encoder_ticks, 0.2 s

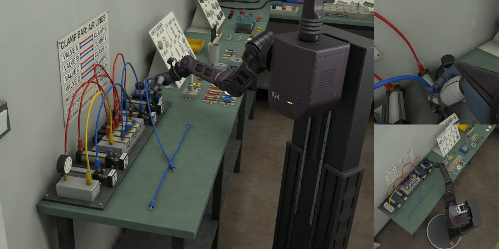R joints -23 39 79 61 66 -55 25, 171 -715 100, 77 11 -63, -1 -98 -18, 2, tips 11 28 105, 14 48 105, 5 37 54, -8 33 49, -17 32 45. Torso joints 771. Base. Camera 1131 990 924, -50 -74 -45, -84 55 3
1786,2490,2948,2742,2795,1418,2328,2,11,28,105,14,48,105,5,37,54,-8,33,49,-17,32,45,771,0,0,2048

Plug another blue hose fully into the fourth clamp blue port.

1784,2490,2946,2746,2791,1412,2336,0,16,49,97,17,30,97,5,37,54,-8,34,49,-16,32,45,771,0,0,2048
